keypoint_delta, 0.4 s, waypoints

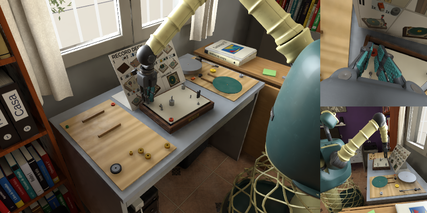R -68 650 916, -3 100 4, 75 -1 67, 16. Base. Camera 734, -1 61 79, 100 1 0

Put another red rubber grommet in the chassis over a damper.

R500504500512499511489500490 B500500500
